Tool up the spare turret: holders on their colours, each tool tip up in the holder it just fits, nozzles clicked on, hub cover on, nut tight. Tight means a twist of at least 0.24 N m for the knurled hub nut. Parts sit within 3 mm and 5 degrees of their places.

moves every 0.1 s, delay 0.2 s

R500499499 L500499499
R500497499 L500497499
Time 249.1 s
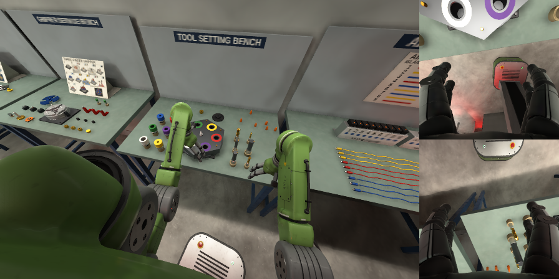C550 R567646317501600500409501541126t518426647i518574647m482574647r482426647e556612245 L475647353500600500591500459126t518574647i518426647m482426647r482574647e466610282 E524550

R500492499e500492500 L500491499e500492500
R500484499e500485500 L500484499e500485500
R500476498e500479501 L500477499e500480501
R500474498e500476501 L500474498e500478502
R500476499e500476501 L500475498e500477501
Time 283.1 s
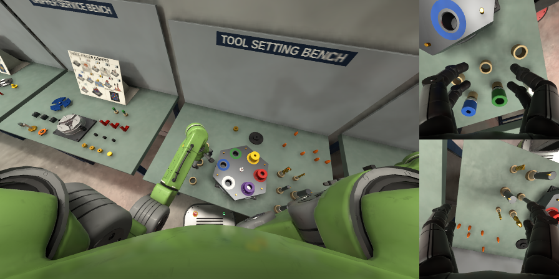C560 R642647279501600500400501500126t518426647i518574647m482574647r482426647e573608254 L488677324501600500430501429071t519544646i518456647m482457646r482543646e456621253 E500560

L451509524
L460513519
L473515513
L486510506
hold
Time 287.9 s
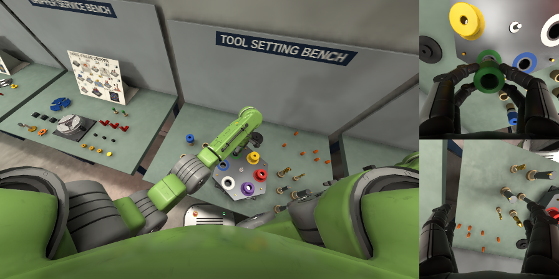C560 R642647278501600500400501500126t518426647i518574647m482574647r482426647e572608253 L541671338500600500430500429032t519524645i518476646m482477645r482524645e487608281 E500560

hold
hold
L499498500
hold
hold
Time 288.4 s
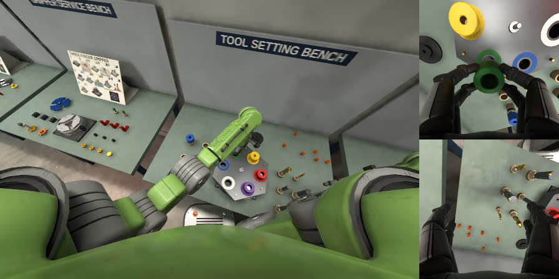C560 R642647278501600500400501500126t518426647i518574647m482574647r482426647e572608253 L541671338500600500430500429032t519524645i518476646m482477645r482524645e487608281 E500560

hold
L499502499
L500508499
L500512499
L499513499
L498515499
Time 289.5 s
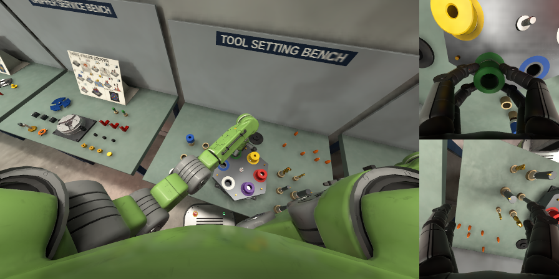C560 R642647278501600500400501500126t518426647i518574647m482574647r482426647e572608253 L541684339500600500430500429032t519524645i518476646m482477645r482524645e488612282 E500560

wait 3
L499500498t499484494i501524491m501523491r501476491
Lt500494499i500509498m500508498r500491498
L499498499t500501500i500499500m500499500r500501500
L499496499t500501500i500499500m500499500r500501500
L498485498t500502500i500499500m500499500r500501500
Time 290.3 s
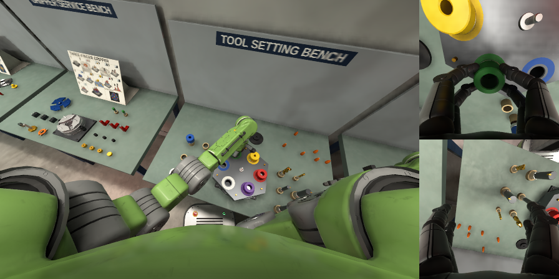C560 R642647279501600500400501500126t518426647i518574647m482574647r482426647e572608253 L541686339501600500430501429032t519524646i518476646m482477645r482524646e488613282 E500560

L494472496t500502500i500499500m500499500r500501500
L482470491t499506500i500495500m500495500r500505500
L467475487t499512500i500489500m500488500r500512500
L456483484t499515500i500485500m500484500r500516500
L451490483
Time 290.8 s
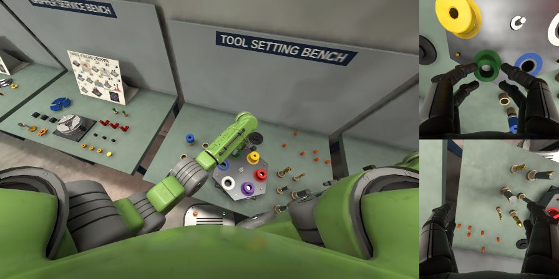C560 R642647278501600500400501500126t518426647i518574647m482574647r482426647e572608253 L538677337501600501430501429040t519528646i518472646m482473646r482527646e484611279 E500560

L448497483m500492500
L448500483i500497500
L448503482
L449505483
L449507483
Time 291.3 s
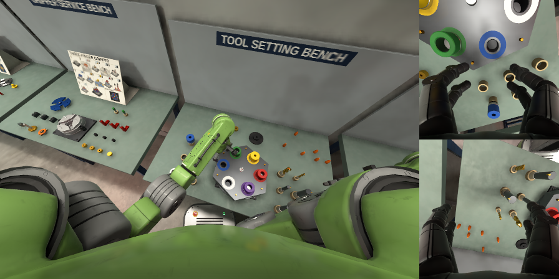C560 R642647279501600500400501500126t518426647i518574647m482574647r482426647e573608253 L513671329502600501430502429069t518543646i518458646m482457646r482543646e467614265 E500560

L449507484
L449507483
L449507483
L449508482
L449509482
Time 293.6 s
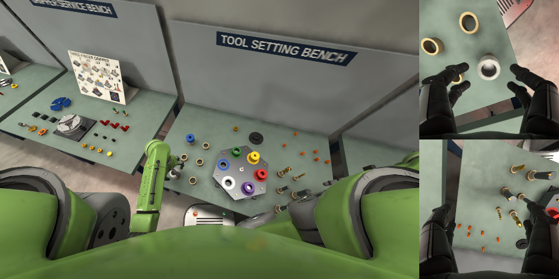C560 R642647279501600500400501500126t518426647i518574647m482574647r482426647e573608254 L453684309500600500430501429070t518543646i518457646m482457646r482543646e453619231 E500560

L499525500t500488500i500512500m500512500r500488500
L499521499t500488500i500512500m500512500r500488500
L499512499t500489500i500512500m500512500r500489500
Lt500489500i500512500m500511500r500489500
Lt500500499i500503500m500502500r500498500
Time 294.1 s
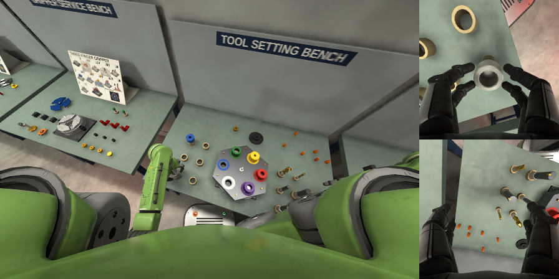C560 R642647279501600500400501500126t518426647i518574647m482574647r482426647e573608254 L453694309500600500430500429045t518530646i518469646m482469646r482531646e453622231 E500560

Lt500492497i500515495m500514495r500486495
Lt500485494i500524490m500524491r500477491
Lt500485495
L499498499i500522492m500521492
Re500499500 L500489500e500504500
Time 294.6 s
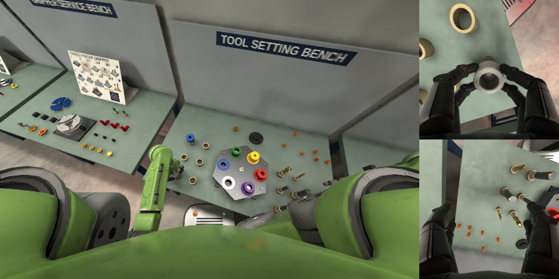C560 R642647279501600500400501500126t518426647i518574647m482574647r482426647e573608254 L453695309500600500430500429032t519524645i518476646m482476646r482525646e453623231 E500560

L502479500t499485495i500523491m500522492r500477491e499501500
L508470499t499483493i500526489m500525490r500473489e498497500
L516463497t499480492i500529487m500528488r500470487e496497500
L530465495t499479492i500530487m500530487r500469487
L541471493i500530487
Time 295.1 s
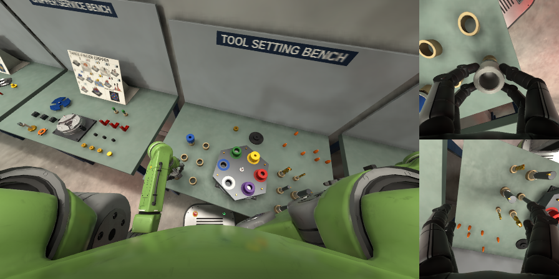C560 R642646279501600500400501500126t518426647i518574647m482574647r482426647e573607253 L455685309500600500430500429031t519523645i518476646m482476645r482525645e453622230 E500560

L548478491
L550482490
L551486490
L553489490
L553490490
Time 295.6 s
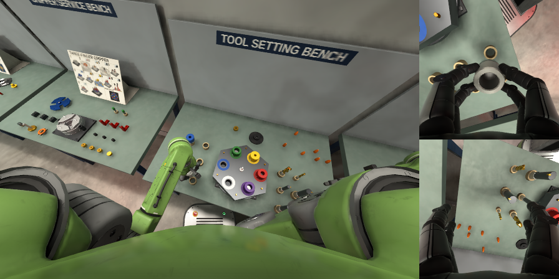C560 R642646279501600500400501500126t518426647i518574647m482574647r482426647e573607254 L481673304499600501430500429030t519523645i518476645m482476645r482524645e447617234 E500560

L552490490
L553490491
L554491493
L553494492
L549497490
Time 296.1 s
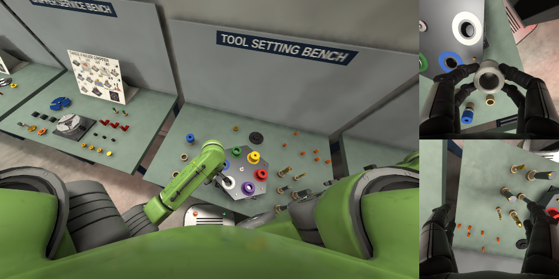C560 R642646279501600500400501500126t518426647i518574647m482574647r482426647e573607254 L507669300499600500430500429030t519523645i518476645m482476645r482524645e451615244 E500560

L538501491
L526504493
L513502496
hold
L499497499
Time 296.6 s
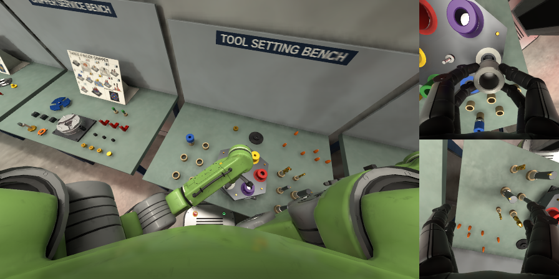C560 R642646279501600500400501500126t518426647i518574647m482574647r482426647e572607253 L527671296499600500430500429030t519523645i518476645m482476645r482524645e462614252 E500560

hold
L499498499
L499504499
L498509500
L498512500
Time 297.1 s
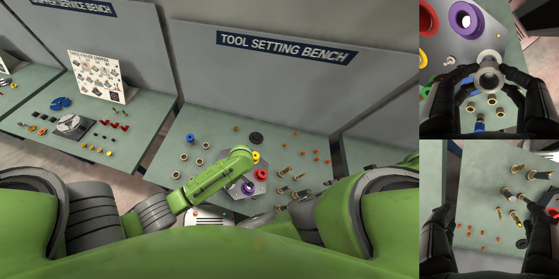C560 R642646279501600500400501500126t518426647i518574647m482574647r482426647e572607253 L528672296500600500430500429030t519523645i518476645m482476645r482524645e463614253 E500560

L498513499
L499515499
L499516499
L499512499
L499508500
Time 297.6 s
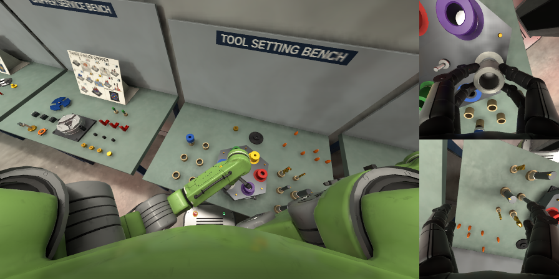C560 R642646279501600500400501500126t518426647i518574647m482574647r482426647e572607254 L527680296500600500430500429030t519523645i518476645m482476645r482524645e463617253 E500560

L499506500
L499505500
hold
hold
hold
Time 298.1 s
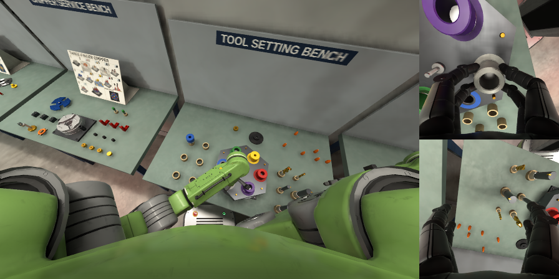C560 R642646279501600500400501500126t518426647i518574647m482574647r482426647e572607254 L528685296501600500430500429030t519523645i518477645m482476645r482524645e463619253 E500560

L499502500t499485494i501523491m501523491r501476491
L499501499t500495498i500508498m500508498r500491498
L499500499t500501500i500499500m500499500r500500501
L499497500t500501500i500499500m500499500r500501500
L497487502t500501500i500498500m500498500r500501500
L494476506t500502500i500498500m500498500r500501499
L484474518t499504500i500496500m500495500r500505500
L474480532t499511500i500489500m500489500r500512500
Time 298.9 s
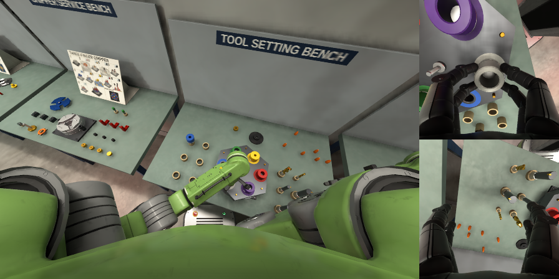C560 R642646279501600500400501500126t518426647i518574647m482574647r482426647e572607254 L527682297500600500430500429038t520527646i518473646m482474646r482527646e462617253 E500560

L467489539t499516501i500485501m500485501r500515501
L464496542m500487501
L464500543r500507500
L464502543i500497500r500503500
L464504542
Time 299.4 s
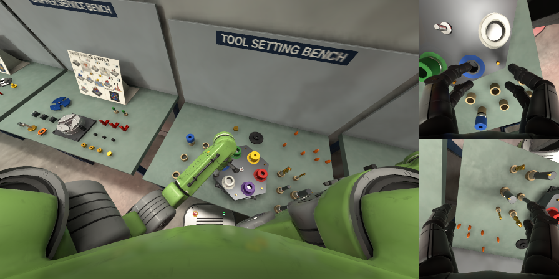C560 R642646279501600500400501500126t518426647i518574647m482574647r482426647e573607254 L512674316501600500430501429068t519543647i518459647m482459647r482541647e462616257 E500560

L463506542
L463506543
L463506544
L463506544
L463506543
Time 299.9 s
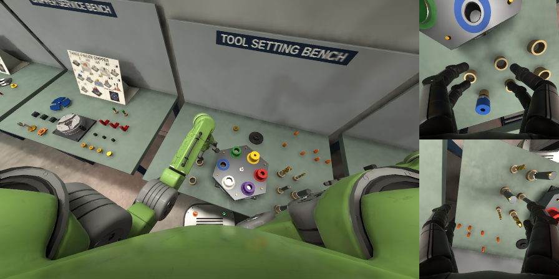C560 R642646279501600500400501500126t518426647i518574647m482574647r482426647e572607254 L493677339501600499430500429070t519543647i518457647m482457647r482543647e462617269 E500560

L464506542
L466507539
L473509531
L481509522
L490505511
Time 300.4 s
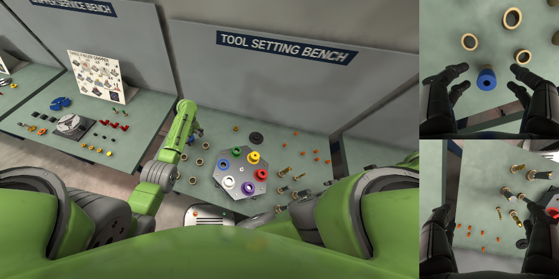C560 R642646279501600500400501500126t518426647i518574647m482574647r482426647e572607253 L476681360501600499430500429070t519543647i518457647m482457647r482543647e460616283 E500560

hold
hold
hold
hold
hold
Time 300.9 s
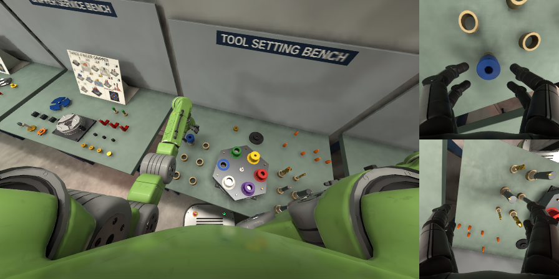C560 R642646278501600500400501500126t518426647i518574647m482574647r482426647e573607253 L471683366500600500430500429070t519543647i518457647m482457647r482543647e459616288 E500560

L499511500t500494500i500506500m500505500r500494500
L499521500t500489500i500511500m500511500r500489500
L500524499t500488500i500512500m500512500r500488500e501510503
L501519500t500488500i500512500m500512500r500488500
L500511499t500488500i500512500m500512500r500488500
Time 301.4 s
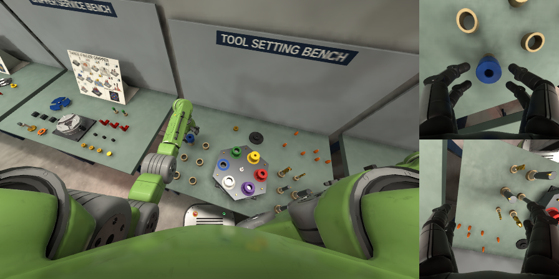C560 R642646278501600500400501500126t518426647i518574647m482574647r482426647e573607253 L471688366500600500430500429061t519538647i518461647m482461647r482539647e459617289 E500560

Lt500488500i500512500m500513500r500488500
L499500499t500496498i500506498m500507498r500494498
Lt500489495i500518494m500516494r500483494
Lt500481492i500528488m500526488r500473488
Lt500484494i500523491m500521491r500477491
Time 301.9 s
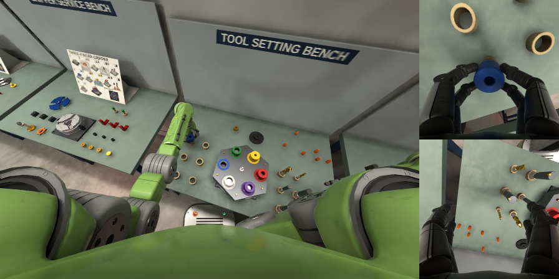C560 R642645279501600500400501500126t518426647i518574647m482574647r482426647e573606253 L471693367500600500430500429036t519526647i518474647m482475647r482526647e460618290 E500560

Lm500520493r500478492
Lm500519493
L499497499
hold
Lt499484494i500524491m500521492r500477491
Lt499482493i500527489m500524490r500473489
Lt499479492i500530487m500527488r500470487
Lt499478491i500532486m500529487r500469486
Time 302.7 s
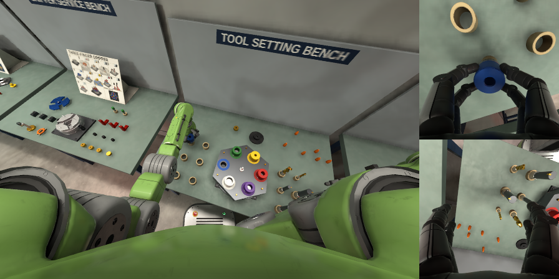C560 R642645278501600500400501500126t518426647i518574647m482574647r482426647e573606253 L471693366500600500430500429032t519524646i518476646m482477645r482524646e459618289 E500560

L500491499
L500482499
L504473497
L510469491
L520467481
L531470471
L538476465
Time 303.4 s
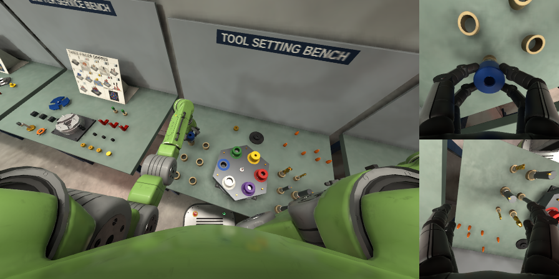C560 R642645278501600500400501500126t518426647i518574647m482574647r482426647e573606252 L474683363500600501430501429032t519524645i518476646m482477645r482524645e461616284 E500560

L540482462
L540486462
L540489463
L539490464
L538488464
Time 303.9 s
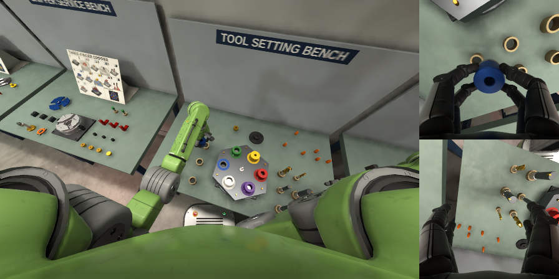C560 R642645278501600500400501500126t518426647i518574647m482574647r482426647e572606253 L495673345500600501430501429032t519524645i518476646m482477645r482524645e465614271 E500560

L538488463
L538490463
L534494468
L526498476
L516499485i501532485m501529487r501470487
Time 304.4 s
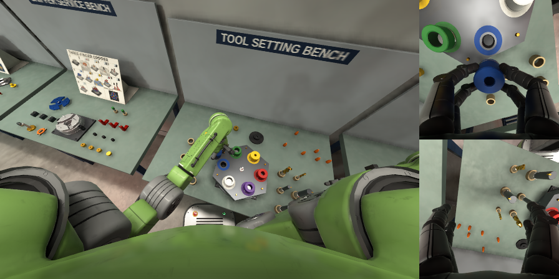C560 R642645278501600500400501500126t518426647i518574647m482574647r482426647e572606253 L514669328500600501430501429032t520523645i518476646m482477645r482524645e467612265 E500560

L506499493
hold
hold
hold
hold
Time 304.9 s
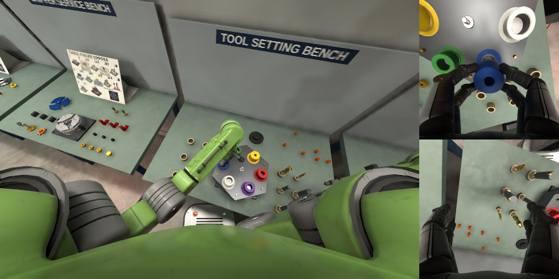C560 R642645279501600500400501500126t518426647i518574647m482574647r482426647e572606253 L522670321500600500430500429032t520523645i518476646m482477645r482524645e469611263 E500560

Lt498480492i501532485m501529487r501470487
L500497498i501532485m501529487r501470487
Li501532485m501529487r501470487
Li501532485m501529487r501470487
L499497499i501532485m501529487r501470487
Li501532485m501529487r501470487
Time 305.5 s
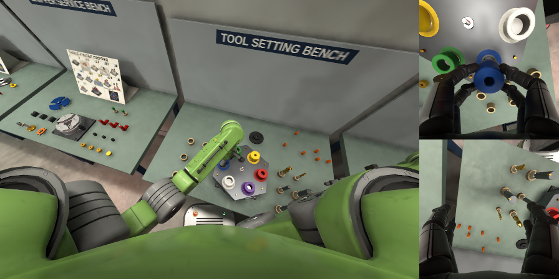C560 R642645279501600500400501500126t518426647i518574647m482574647r482426647e572606253 L522670321500600500430500429032t519524645i518476646m482477645r482524645e469611263 E500560

L499498499i501532485m501529487r501470487
L499503500i501532485m501529487r501470487
L499508500i501532485m502529487r502470487
L499512500i502532485m502529487r502470487
L499514500i502532485m502529487r502470487
L499514499i502532485m502529487r502470487
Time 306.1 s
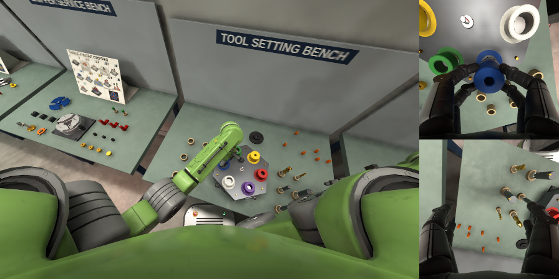C560 R642645279501600500400501500126t518426647i518574647m482574647r482426647e572606253 L522674321500600500430500429032t519524645i518476646m482477645r482524645e469612263 E500560

L499514499i502532485m502529487r502470487
L499512500i502532485m502529487r502470487
L499509499i502532485m502529487r502470487
L499505499i502532485m502529487r502470487
L499502499i502532485m502529487r502470487
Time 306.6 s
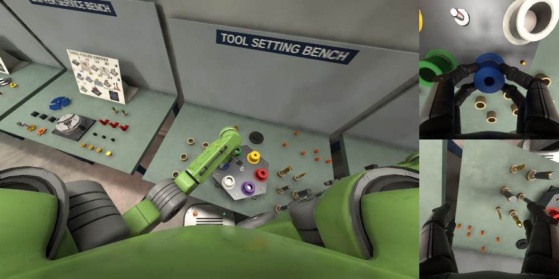C560 R642645279501600500400501500126t518426647i518574647m482574647r482426647e572606253 L522683322500600500430500429032t519524645i518476646m482477645r482524645e469616264 E500560

L499499500i502532485m502529487r502470487
Li502531486m502528488r502470487
Li502531486m502528488r502469487
Li502531486m502528488r502470487
R499501500t500503500i500497500m500497500r500503500 L499501499t499484494i501524490m501522491r501476491
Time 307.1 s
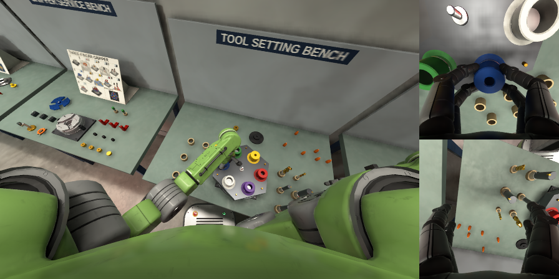C560 R642645279501600500400501500126t518426647i518574647m482574647r482426647e573606254 L522684322501600500430501429032t519524645i518476645m482477645r482524645e470617264 E500560

R499510499t500508500i500492500m500492500r500508500 Lt500495499i501509498m501508498r501492498
R499521499t500512500i500488500m500488500r500512500 L499500500t500501500i500499500m500499500r500501500
R499531500t500511500i500489500m500489500r500511500 L499499499t500501500i500499500m500499500
R499535500t500508500i500489500m500489500r500511500 L498496499t499501500i500498500m500498500r500501500
R498531500t500506500i500489500m500489500r500511500 L496486500t499501500i500498500m500498500r500501500
R498523499t500505500i500489500m500489500r500511500 L491475503t499505500i500495500m500493500r500505500
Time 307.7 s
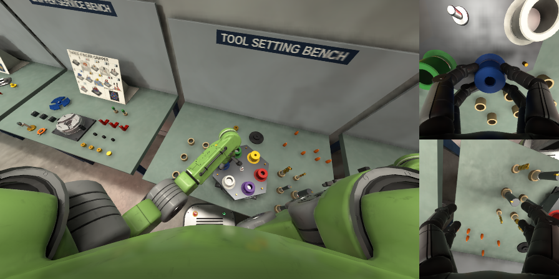C560 R642654279501600500400501500108t518438647i518562647m482562647r482438647e572612254 L522684322501600500430501429036t520526646i518474646m482476646r482526646e470616264 E500560

R498511498t500505500i500489500m500489500r500511500 L478472510t499512500i500488500m500487500r500512500
R498503498t500507500i500489500m500489500r500511500 L464474516t500516500i500483500m500484501r500515501
Rt500508500i500489500m500489500r500511500 L456481520t500512501i500488501
Rt500509500i500489500m500489500r500511500 L452488521t500505500
Rt500509500i500489500m500489500r500511500 L449491518m500497500r500503500
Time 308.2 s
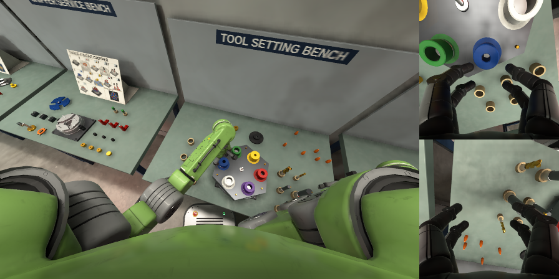C560 R642665279501600500400501500080t518449647i518544647m482544647r482456647e570618253 L511672328501600501430501429065t519541646i518460646m482462646r482539647e465612264 E500560

Rt500509500i500495500m500495500r500505500 L447493516
Rt500508500i500496500m500496500r500504500 L446495514
Rt500506500 L445496513m500499500
R499498499t500506499i500488498m500488498r500512498 L444497512
Rt500502500i500499500m500499500r500501500 L443498510
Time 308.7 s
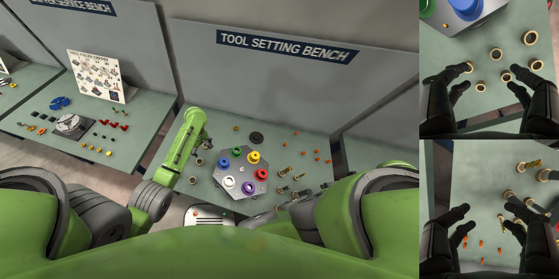C560 R642665279501600500400501500056t518462647i518534647m482534647r482466647e571618253 L483668337501600500430501429071t518543646i518456647m482457647r482543647e458612263 E500560

Rt500504499i500496499m500496499r500504499 L442499507
Rt500502500i500504500m500504500r500496500 L443500505
Rt500502500i500503500m500503500r500497500 L444501502
L444501499
L443501496
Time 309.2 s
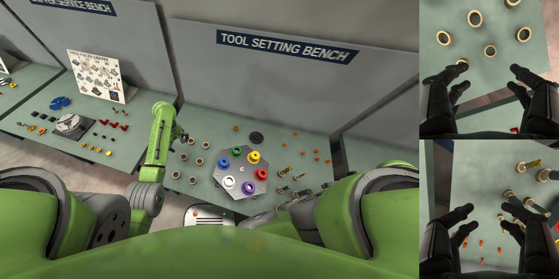C560 R642665279501600500400501500046t518467646i518529646m482529646r482471646e571618253 L456667342501600500430501429071t518543646i518456647m482457647r482543647e453612264 E500560

L443501493
L443501491
L445500489
L446500486
L447500484
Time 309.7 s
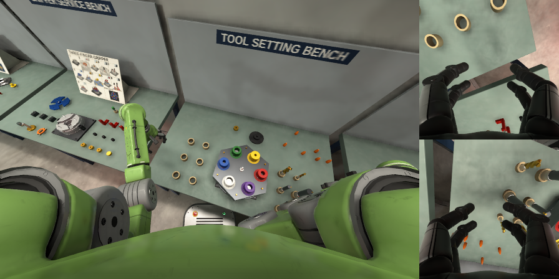C560 R642665279501600500400501500048t518468647i518532646m482532646r482468646e571618253 L426667340501600500430501429071t518543646i518456647m482457647r482543647e447613265 E500560

L447501482
L447503480
L448503478
L450502476
L451501474
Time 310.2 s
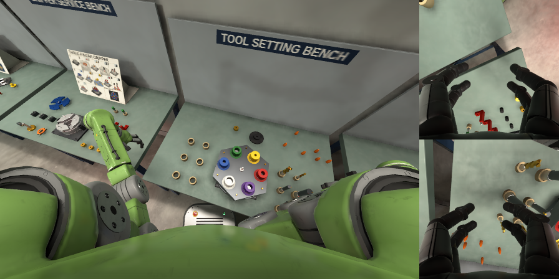C560 R642665279501600500400501500048t518468647i518532646m482532646r482468646e571618253 L397668332501600500430501429071t518543646i518456647m482457647r482543647e439614267 E500560

L454502474
L463504478
R500500499 L474507484
L487505491
hold
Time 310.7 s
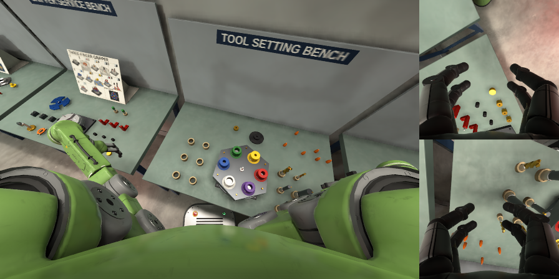C560 R642664279501600500400501500048t518468647i518532646m482532646r482468646e571618253 L372669319501600501430501429071t518543646i518456647m482457647r482543647e429614267 E500560

hold
hold
hold
hold
hold
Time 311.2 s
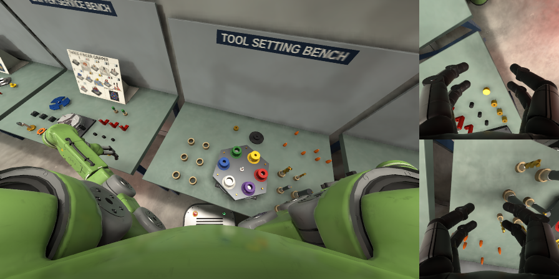C560 R642665279501600500400501500048t518468647i518532646m482532646r482468646e571618253 L369671317501600500430501429071t518543646i518456647m482457647r482543647e428615267 E500560

R500500499
R501500499
hold
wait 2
B499497496
B497489485
